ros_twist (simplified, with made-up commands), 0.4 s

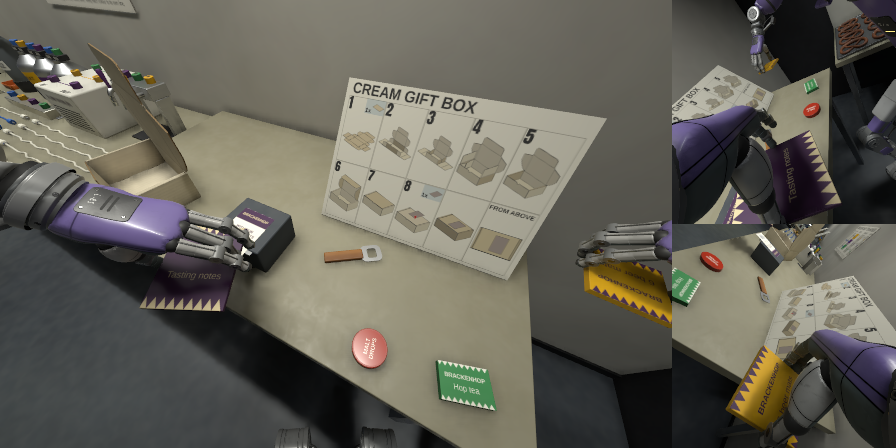R 337 -424 124, 20 -10 -97, 58 81 3, 86, tips 15 -4 124, 21 97 126, 4 98 125, -12 93 121. L 332 194 146, 1 -11 -99, -7 99 -11, 96, tips -7 10 118, 21 -124 112, 4 -98 125, -12 -125 109. Base. Head 0 50. Camera 187 0 420, 64 0 -76, 0 -100 0

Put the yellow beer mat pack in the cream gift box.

right_twist: {linear: {x: 0.000, y: 0.000, z: 0.078}, angular: {x: 0.00, y: -0.02, z: 0.00}}
right_gripper: {position: 0.072}
right_thumb: {thumb_x: 0.000, thumb_y: 0.000, thumb_z: 0.000}
right_index: {index_x: 0.000, index_y: 0.000, index_z: 0.000}
right_middle: {middle_x: 0.000, middle_y: 0.000, middle_z: 0.000}
right_ring: {ring_x: 0.000, ring_y: 0.000, ring_z: 0.000}
left_twist: {linear: {x: 0.000, y: 0.000, z: 0.077}, angular: {x: 0.00, y: -0.01, z: 0.00}}
left_gripper: {position: 0.092}
left_thumb: {thumb_x: 0.000, thumb_y: 0.000, thumb_z: 0.000}
left_index: {index_x: 0.000, index_y: 0.000, index_z: 0.000}
left_middle: {middle_x: 0.000, middle_y: 0.000, middle_z: 0.000}
left_ring: {ring_x: 0.000, ring_y: 0.000, ring_z: 0.000}
cmd_vel: {linear: {x: 0.000, y: 0.000}, angular: {z: 0.000}}
head: {pan: 0.00, tilt: 0.00}
